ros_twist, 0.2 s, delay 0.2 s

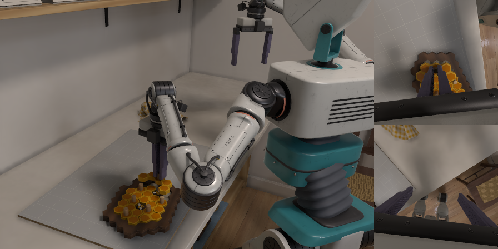R 440 10 328, 0 0 -100, 0 -100 0, 128. L 153 473 80, 1 0 -100, -83 -56 -1, 12. Base. Camera -683 773 650, 83 -38 -41, -39 -92 5

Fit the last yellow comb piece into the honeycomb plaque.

right_twist: {linear: {x: 0.000, y: 0.000, z: 0.000}, angular: {x: 0.00, y: 0.00, z: 0.00}}
right_gripper: {position: 0.128}
left_twist: {linear: {x: -0.002, y: -0.001, z: -0.007}, angular: {x: 0.00, y: 0.00, z: 0.00}}
left_gripper: {position: 0.006}
cmd_vel: {linear: {x: 0.000, y: 0.000}, angular: {z: 0.00}}
